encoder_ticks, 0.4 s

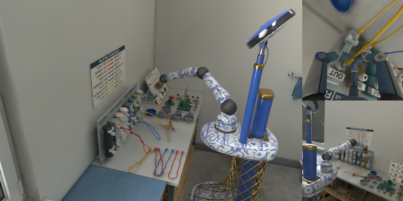R joints 46 56 44 71 -38 35 -101, 727 -216 215, 54 0 -84, -14 99 -9, 8, tips 0 -15 133, 7 8 131, -5 9 131. Torso joints 593. Base. Camera 150 1716 1158, 25 -87 -43, -96 -28 2
2572,2681,2554,2858,1618,2451,903,8,0,-15,133,7,8,131,-5,9,131,593,0,0,2048

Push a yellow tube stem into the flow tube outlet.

2558,2691,2556,2823,1621,2472,897,7,0,6,117,-13,-8,110,14,-7,109,594,0,0,2048
